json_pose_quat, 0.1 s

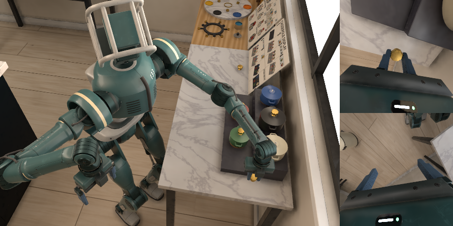R 275 -381 325, 0 0 -100, 0 100 0, 110. L 625 123 86, 0 0 -100, 84 54 0, 31. Base. Camera 737 -598 1216, -41 52 -75, 78 63 1
{"right": {"position": [0.275, -0.381, 0.325], "rotation": [0.000, 0.000, -1.000, 0.000], "gripper": 0.110}, "left": {"position": [0.625, 0.123, 0.086], "rotation": [0.001, 0.480, 0.877, 0.002], "gripper": 0.031}, "base": [0.000, 0.000, 0.000]}

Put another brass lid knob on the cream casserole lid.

{"left": {"position": [0.623, 0.124, 0.127], "rotation": [0.001, 0.433, 0.901, 0.002], "gripper": 0.001}}
